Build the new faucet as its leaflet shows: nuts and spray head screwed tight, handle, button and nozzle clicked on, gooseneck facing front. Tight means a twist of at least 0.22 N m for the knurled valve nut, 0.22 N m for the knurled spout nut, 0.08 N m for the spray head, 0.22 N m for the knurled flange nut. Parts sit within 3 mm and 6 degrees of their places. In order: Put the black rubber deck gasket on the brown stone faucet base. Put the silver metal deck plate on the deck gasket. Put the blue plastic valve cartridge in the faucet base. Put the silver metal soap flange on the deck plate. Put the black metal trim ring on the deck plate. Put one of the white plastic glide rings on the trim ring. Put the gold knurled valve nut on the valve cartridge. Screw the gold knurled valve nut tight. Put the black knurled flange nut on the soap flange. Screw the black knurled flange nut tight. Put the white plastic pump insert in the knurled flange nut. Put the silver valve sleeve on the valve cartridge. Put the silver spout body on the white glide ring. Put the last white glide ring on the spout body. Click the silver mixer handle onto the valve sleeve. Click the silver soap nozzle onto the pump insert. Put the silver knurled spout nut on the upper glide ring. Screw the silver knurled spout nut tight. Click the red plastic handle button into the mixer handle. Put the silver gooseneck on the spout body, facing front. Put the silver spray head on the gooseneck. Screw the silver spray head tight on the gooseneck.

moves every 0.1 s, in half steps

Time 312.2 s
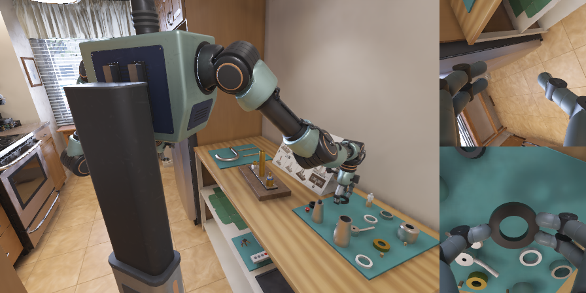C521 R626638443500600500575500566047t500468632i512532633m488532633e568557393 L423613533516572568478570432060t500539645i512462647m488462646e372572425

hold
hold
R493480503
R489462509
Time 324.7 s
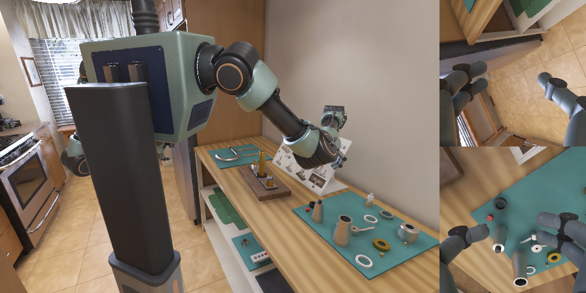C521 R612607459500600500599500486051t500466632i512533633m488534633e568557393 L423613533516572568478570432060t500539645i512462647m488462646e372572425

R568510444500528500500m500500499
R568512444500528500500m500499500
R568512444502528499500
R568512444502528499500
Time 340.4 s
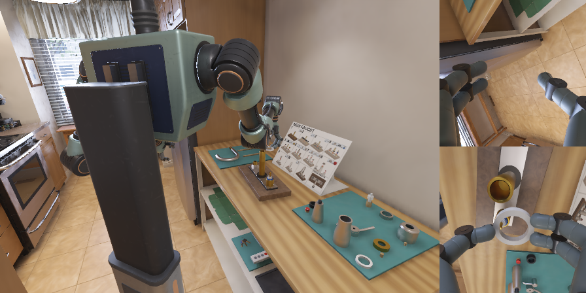C521 R560603507495600497588506547037t500472630i512526631m488526630e532559436 L423613533516572568478570432060t500539645i512462647m488462646e372572425

R455508538502480499500
R464510528502488499500
R476510516
R490506506501498502500
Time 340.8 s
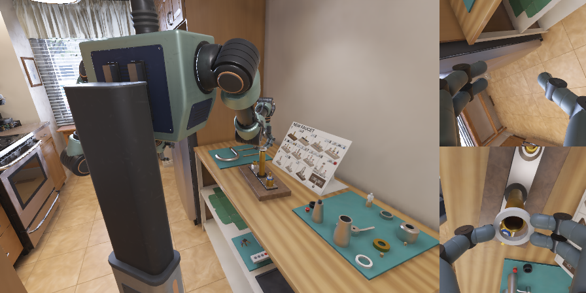C521 R553605513496600497584505553037t500472630i512526631m488526630e527557440 L423613533516572568478570432060t500539645i512462647m488462646e372572425

hold
hold
hold
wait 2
R500498496
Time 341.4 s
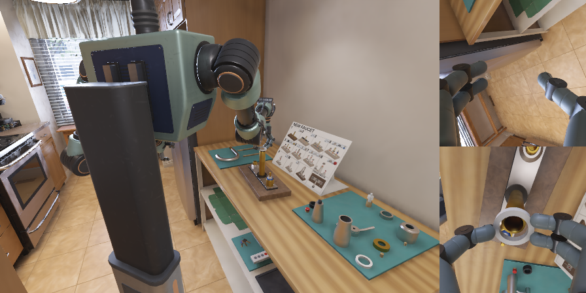C521 R553605513495600497584506554037t500472630i512526631m488526630e528556441 L423613533516572568478570432060t500539645i512462647m488462646e371572425

R502500495
hold
hold
hold
R499498498499500498500
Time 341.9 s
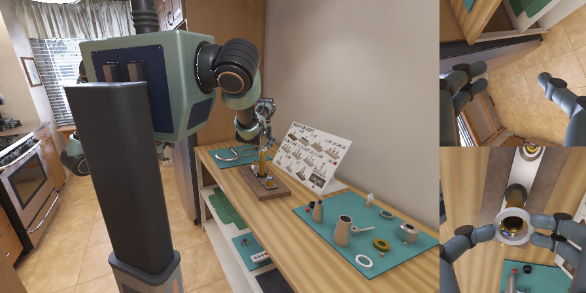C521 R553605513495600497584506554037t500472630i512526631m488526630e528557440 L423613533516572568478570432060t500539645i512462647m488462646e372572425

R500500496498500496500
R500502496498500496500
R500502496498500496500
hold
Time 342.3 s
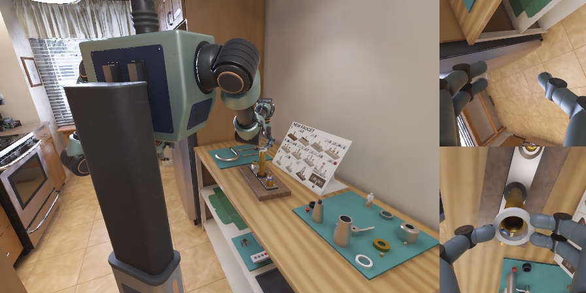C521 R553606513497600496584504554037t500472630i512526631m488526630e527557441 L423613533516572568478570432060t500539645i512462647m488462646e372572425

hold
hold
R499500498
R499502498
R498504496
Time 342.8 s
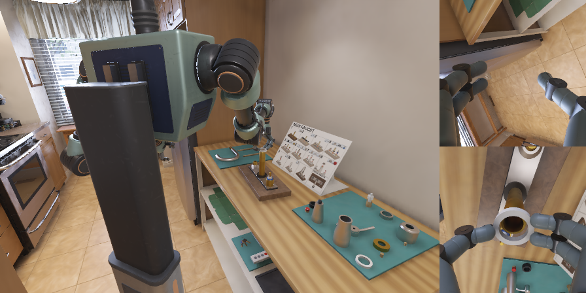C521 R553607513498600496584504554037t500472630i512526631m488526630e527557441 L423613533516572568478570432060t500539645i512462647m488462646e372572425

R498506496
R498508496
R500508496
R500506496
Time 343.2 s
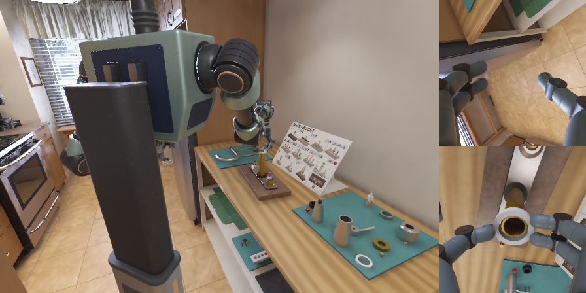C521 R553608512498600496584504554037t500472630i512526631m488526630e526557440 L423613533516572568478570432060t500539645i512462647m488462646e372572425

R500506496
R499506498
R499506498
R501504497t500510494i500493499m500493499
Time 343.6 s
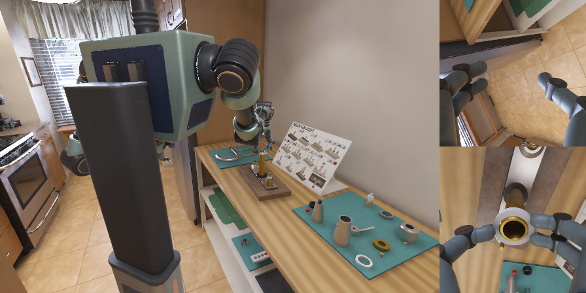C521 R553610513498600496584504554037t500472630i512526631m488526630e526557440 L423613533516572568478570432060t500539645i512462647m488462646e372572425

R501502497
hold
hold
R501498497i500491496m500492497
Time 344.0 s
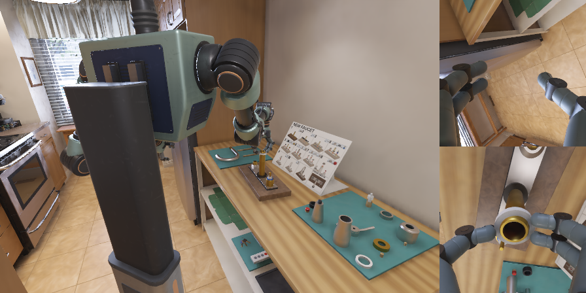C521 R553610513498600496584504554036t500473629i512527632m488527632e526557440 L423613533516572568478570432060t500539645i512462647m488462646e371572425

R501500497
R501504497
R501508497
R501508497
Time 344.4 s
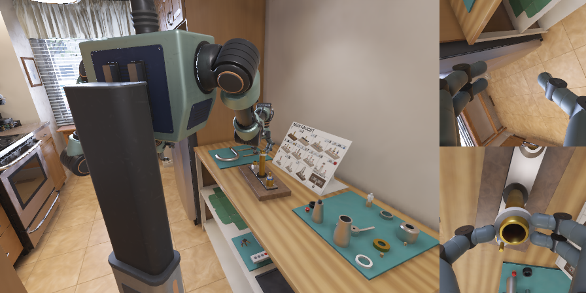C521 R553612513498600496584504554036t500473629i512527632m488527632e527557440 L423613533516572568478570432060t500539645i512462647m488462646e371572425

R501508497
R501510497
R501510497
R501510497
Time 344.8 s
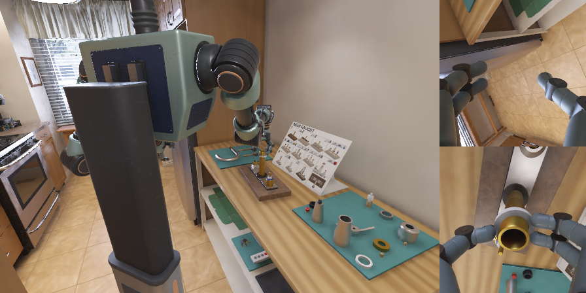C521 R553614513498600496584504554036t500473629i512526632m488527632e527557440 L423613533516572568478570432060t500539645i512462647m488462646e372572425

R501510497
R500510496
R500508496
R501508497
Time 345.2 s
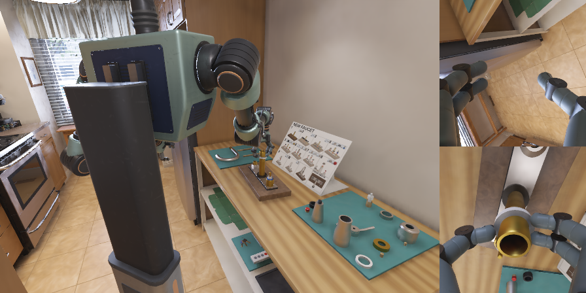C521 R553616512498600496584504554036t500473629i512526632m488526631e527558440 L423613533516572568478570432060t500539645i512462647m488462646e372572425

R501510497
R501510497500500500500t500509496
R501510497
R501508497
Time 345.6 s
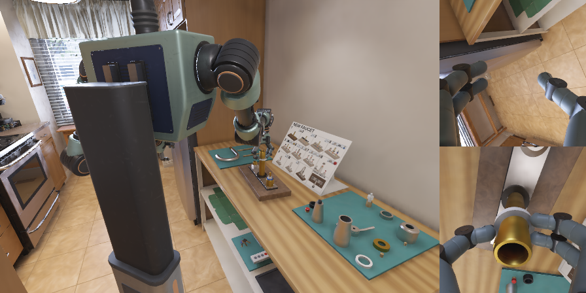C521 R553619513498600495584504554036t500473629i512526631m488526631e527557440 L423613533516572568478570432060t500539645i512462647m488462646e372572425

R501508497
R501510497
R501510497
R501510497
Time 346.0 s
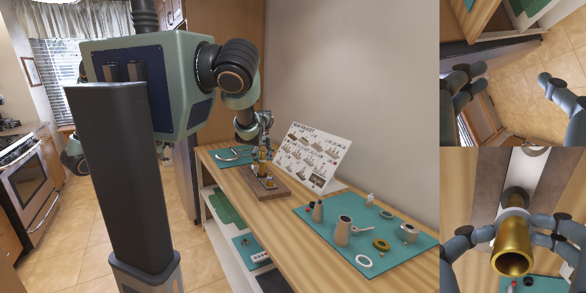C521 R553621513498600495584504554036t500473629i512526631m488526631e527557440 L423613533516572568478570432060t500539645i512462647m488462646e372572425

R501510497
R501510497
R501510497
R500510496
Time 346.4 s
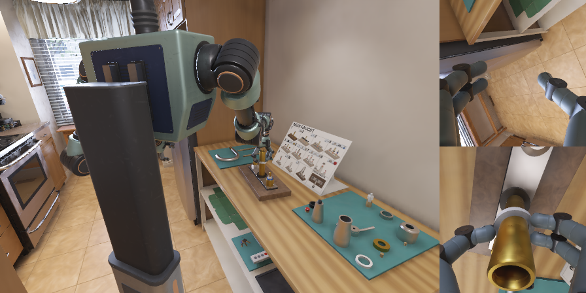C521 R553624513498600495584504554036t500473629i512526631m488526631e527557440 L423613533516572568478570432060t500539645i512462647m488462646e371572425

R500510496
R500510496
R499508498t500508497m500492496
R499506498
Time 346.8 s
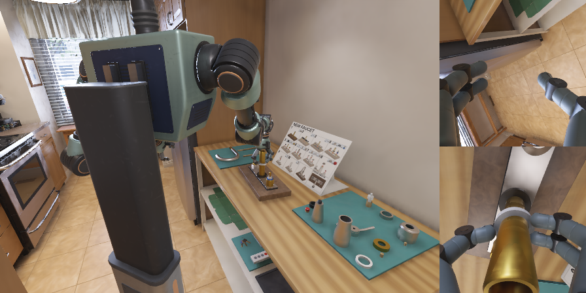C521 R553626513498600495584504554036t500473629i512526631m488526631e527557440 L423613533516572568478570432060t500539645i512462647m488462646e372572425

R499504498
R501502497
hold
hold
R499498498t500507498i500494498m500494498
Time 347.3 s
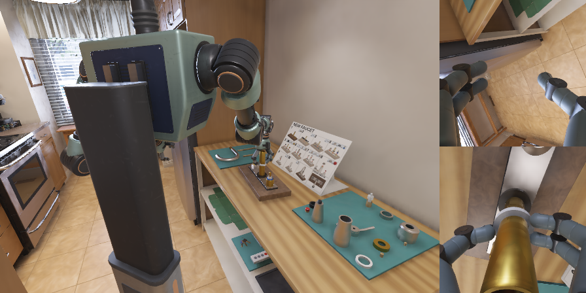C521 R553627513498600496584504554036t500472629i512526631m488526631e528557440 L423613533516572568478570432060t500539645i512462647m488462646e372572425

Rt500502499i500498499m500498499
Rt500499500i500501500m500501500
Rt500498500i500503500m500503500
Rt500496500i500504500m500504500
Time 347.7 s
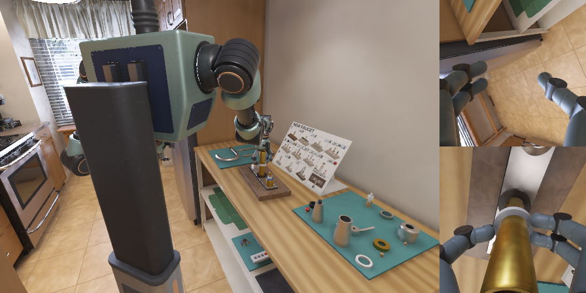C521 R553627513498600496584504554038t500472629i512527631m488527631e528556441 L423613533516572568478570432060t500539645i512462647m488462646e372572425

Rt500493502i500508503m500508503
Ri500506502
Rt500496502m500504502
hold
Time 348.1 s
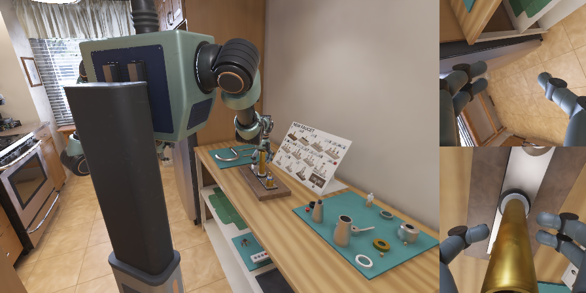C521 R553627513498600496584504554052t500465631i512533633m488534634e528556441 L423613533516572568478570432060t500539645i512462647m488462646e372572425

hold
R500478496
R500456496502500499500
R500432496504500498500
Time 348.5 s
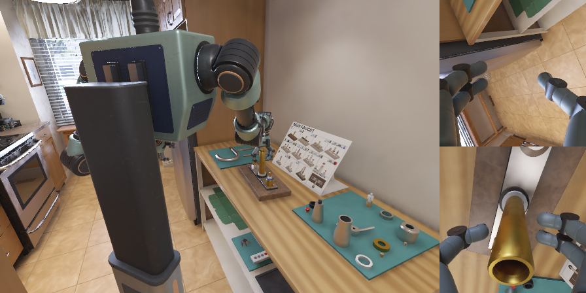C521 R553621513498600496584504554052t500465632i512534633m488534634e527558440 L423613533516572568478570432060t500539645i512462647m488462646e372572425

R500418496504500498500t500501500m500500499
R502408495503500497500
R503416492501500497500
R517438478502504499500
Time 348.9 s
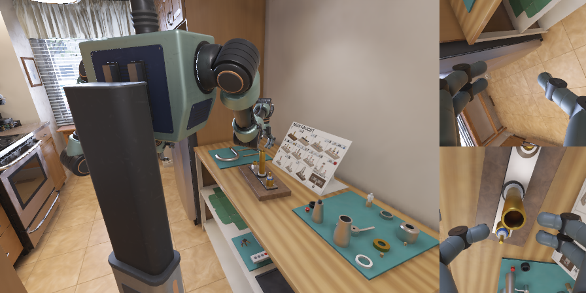C521 R554603512500600499584501554051t500466632i512534633m488534633e525559439 L423613533516572568478570432060t500539645i512462647m488462646e371572425

R532464463502510499500
R548488443500514500500
R555498434500514500500
R558506431500514500500
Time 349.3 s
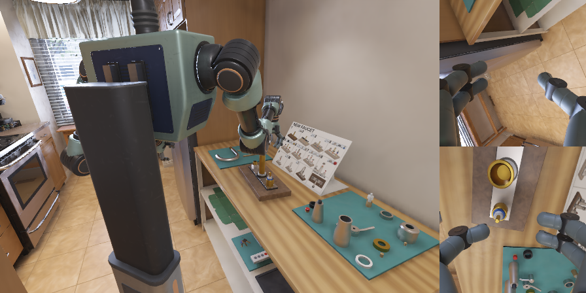C521 R564601500500600500589500546051t500466632i512534633m488534633e531563431 L423613533516572568478570432060t500539645i512462647m488462646e371572425

R560508430500514500500
R558508431498516501500
R557506429498516501500
R555504430500514500500
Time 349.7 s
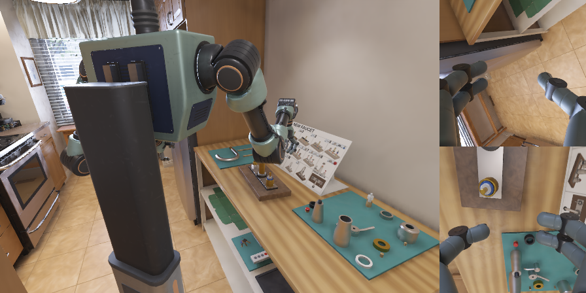C521 R576603486500600499593500536051t500466632i512534633m488534633e541567419 L423613533516572568478570432060t500539645i512462647m488462646e371572425

R557504424500514500500
R557504424500516500500
R558504426500516500500
R556506427500514500500
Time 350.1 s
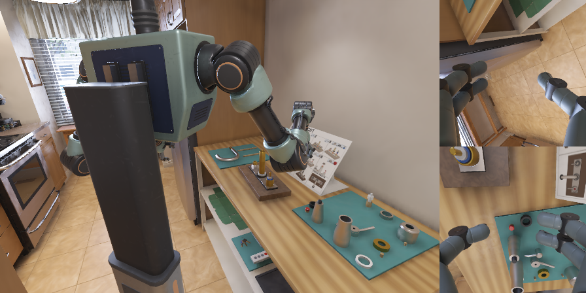C521 R588604471500600499597500525051t500466632i512534633m488534633e553566403 L423613533516572568478570432060t500539645i512462647m488462646e371572425

R553510428500512500500
R549512430500510500500
R548514428500510500500
R549516424500510500500
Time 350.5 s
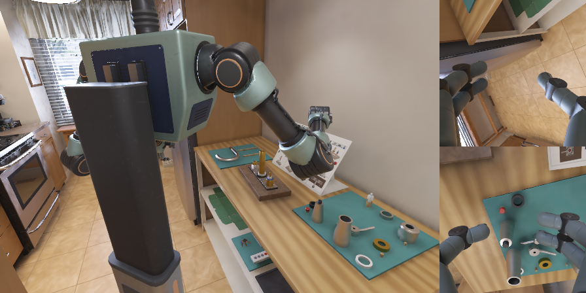C521 R599607456500600499598500518051t500466632i512534633m488534633e563561387 L423613533516572568478570432060t500539645i512462647m488462646e372572425

R548516422500510500500
R550516421500508500500
R546516423500508500500
R545516425500508500500
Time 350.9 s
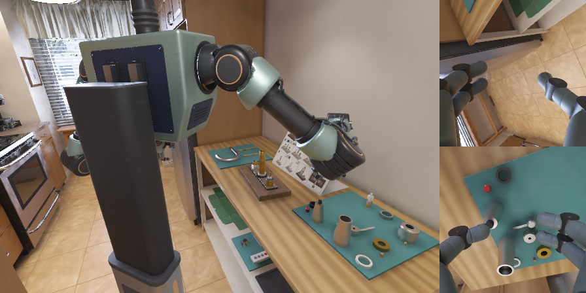C521 R609611440500600499599500511051t500466632i512534633m488534633e571552371 L423613533516572568478570432060t500539645i512462647m488462646e372572425

R544516423500510500500
R543516426500510500500
R543516426500510500500
R546516427502508499500
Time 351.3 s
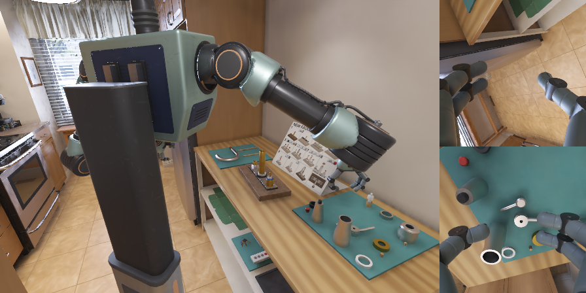C521 R617615427500600499600500505051t500466632i512534633m488534633e576540360 L423613533516572568478570432060t500539645i512462647m488462646e372572425

R545516425502508499500
R545516421500508500500
R543514422500510500500
R545514421500510500500
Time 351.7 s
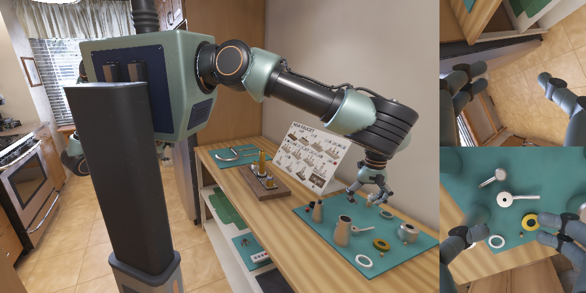C521 R627618411499600500600501499051t500466632i512534633m488534633e580529355 L423613533516572568478570432060t500539645i512462647m488462646e372572425

R544514423500508500500
R541520431500508500500
R538528439499508498500
R523550460
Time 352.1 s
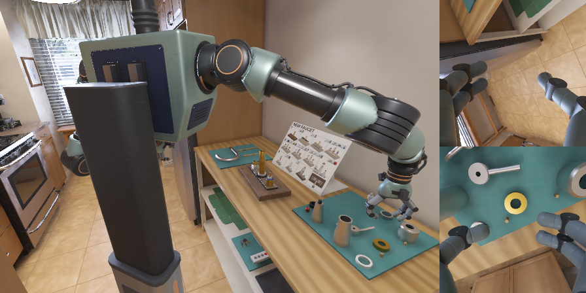C521 R636623396499600500600501493051t500466632i512534633m488534633e580528354 L423613533516572568478570432060t500539645i512462647m488462646e372572425

R509572481
R498578496
R497568503
R497552503
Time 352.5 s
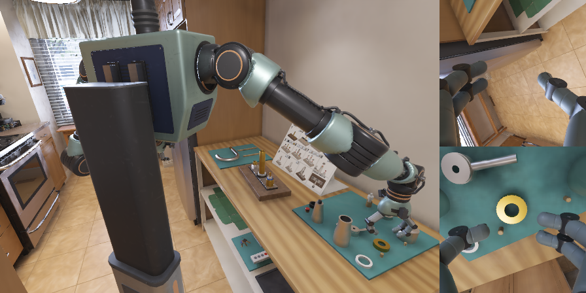C521 R638640394499600500600501492051t500466632i512534633m488534633e574544362 L423613533516572568478570432060t500539645i512462647m488462646e372572425

R497536503
R498518501
hold
hold
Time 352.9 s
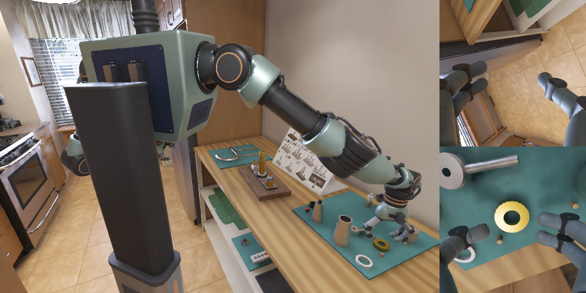C521 R638644394500600499600500492051t500466632i512534633m488534633e573547366 L423613533516572568478570432060t500539645i512462647m488462646e372572425

hold
hold
hold
R496496500
hold
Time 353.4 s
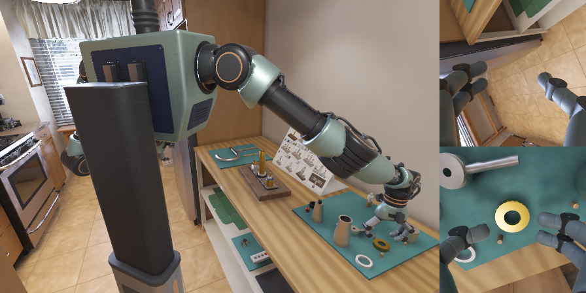C521 R637643395500600499600500492051t500466632i512534633m488534633e573547366 L423613533516572568478570432060t500539645i512462647m488462646e372572425

hold
hold
R497502499
R497510497503500501500
R495518498
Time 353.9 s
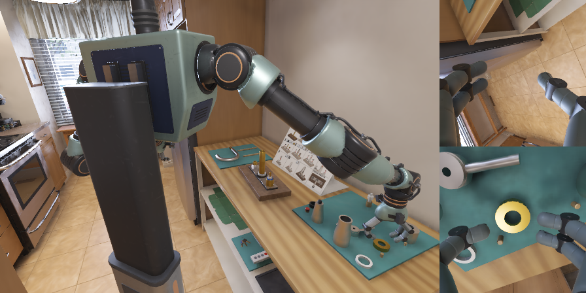C521 R637644394500600500600500492051t500466632i512534633m488534633e573548367 L423613533516572568478570432060t500539645i512462647m488462646e372572425

R495522498
R496522500
R497518499
R497512499
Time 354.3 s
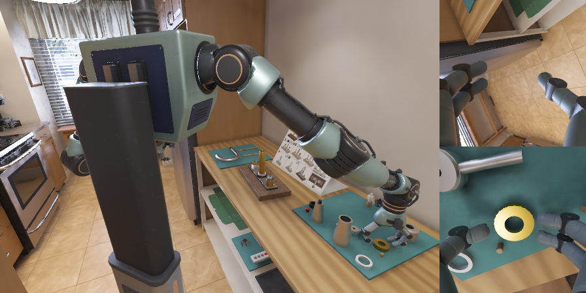C521 R637649394499600501600501492051t500466632i512534633m488534633e572550371 L423613533516572568478570432060t500539645i512462647m488462646e372572425

R497508499
hold
hold
R497498499
hold
